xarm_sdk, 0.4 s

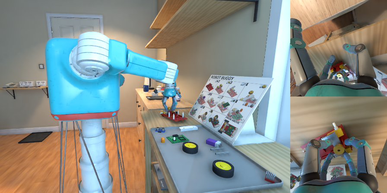R 469 104 871, 0 0 -100, 89 46 0, 44, tips 0 -28 123, 28 0 123, 0 29 123, -29 0 123. L 551 258 911, 0 0 -100, 96 28 0, 33, tips 0 23 123, 95 0 109, 0 -23 123, -100 0 105. Base. Camera 63 -761 1111, 27 95 -17, 96 -27 -1
right.set_servo_cartesian([468.8, 104.1, 870.6, -179.8, -0.1, 117.6])
right.set_gripper_position(295)
right.move_thumb(0.0, -28.2, 123.4)
right.move_index(28.4, 0.0, 123.0)
right.move_middle(0.0, 28.9, 123.5)
right.move_ring(-28.6, 0.0, 122.9)
left.set_servo_cartesian([550.7, 258.1, 911.3, -179.8, -0.2, 106.0])
left.set_gripper_position(221)
left.move_thumb(0.0, 23.3, 123.3)
left.move_index(94.6, 0.0, 109.0)
left.move_middle(0.0, -22.8, 122.9)
left.move_ring(-100.0, 0.0, 104.8)
base.move(0.0, 0.0, 0.0)

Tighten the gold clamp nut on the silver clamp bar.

right.set_servo_cartesian([468.2, 103.7, 871.3, -179.9, -0.2, 163.7])
right.set_gripper_position(294)
right.move_index(27.9, 0.0, 122.9)
right.move_middle(0.0, 28.8, 123.5)
right.move_ring(-28.0, 0.0, 122.9)
left.set_servo_cartesian([550.6, 258.3, 911.1, -179.8, -0.2, 106.0])
left.set_gripper_position(220)
left.move_thumb(0.0, 23.4, 122.6)
left.move_index(97.9, 0.0, 105.8)
left.move_middle(0.0, -22.7, 122.9)
left.move_ring(-100.5, 0.0, 104.4)
